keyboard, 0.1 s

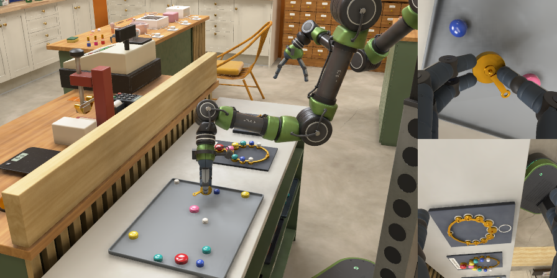R 391 615 2105, -8 97 -25, 95 0 -32, 126, tips 0 -75 146, 12 74 147, -12 74 147. L -11 734 1273, 0 100 3, -1 3 -100, 21, tips 0 19 144, 12 -20 146, -12 -19 145. Base. Camera 1608, 0 41 91, 100 0 0

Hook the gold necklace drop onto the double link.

L> r5 x15
